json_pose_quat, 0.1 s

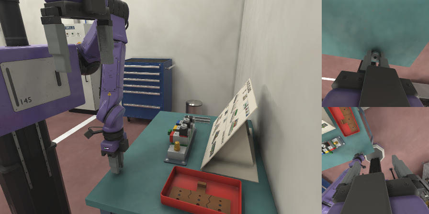R 478 -105 424, 0 0 -100, 0 -100 0, 94. L 357 67 24, 0 0 -100, 18 -98 0, 25. Base. Camera 773 -366 468, -44 82 -35, 88 47 -2
{"right": {"position": [0.478, -0.105, 0.424], "rotation": [0.000, -1.000, 0.001, 0.000], "gripper": 0.094}, "left": {"position": [0.357, 0.067, 0.024], "rotation": [0.001, -0.996, -0.093, 0.001], "gripper": 0.025}, "base": [0.000, 0.000, 0.000]}

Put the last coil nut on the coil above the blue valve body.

{"left": {"position": [0.357, 0.068, 0.056], "rotation": [0.001, -0.994, -0.108, 0.001], "gripper": 0.018}}
